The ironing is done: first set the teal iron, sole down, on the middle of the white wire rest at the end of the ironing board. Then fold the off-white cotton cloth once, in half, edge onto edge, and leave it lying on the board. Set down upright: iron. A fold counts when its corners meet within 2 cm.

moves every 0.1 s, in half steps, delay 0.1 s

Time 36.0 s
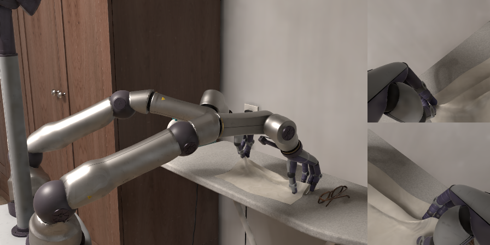C515 R591645594500600500581500559028t517529637i524573638m505574638r486574634 L554632644508599507420511441000t515455635i523441639m506438635r488444634

R500508500
R500510500
R500506500
R500506500
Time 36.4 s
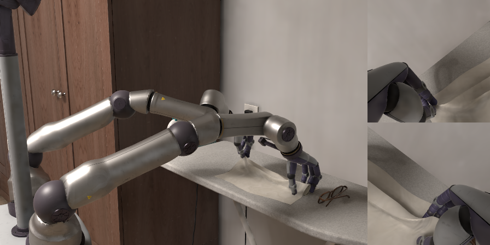C515 R591646594500600500581500559028t517529637i524573638m506574638r486574634 L554632644509599507420511441000t515455635i523441639m506438635r488444634

hold
Rt499500499
hold
Rt499506500i500495500m500495500r500495500
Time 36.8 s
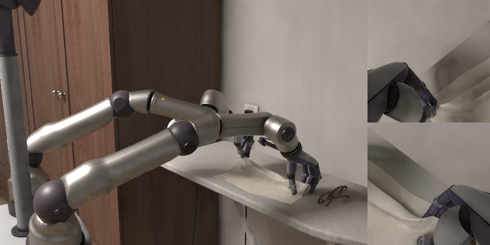C515 R591646594500600500581500559028t517529636i524573638m505574638r486574634 L554632644509599507420511441000t515455635i523441639m505438635r488444634

Rt500504500
R500506500t500505500i500495500m500495500r500495500
Rt500506500i500495500m500495500r500495500
Ri500495500m500495500r500495500
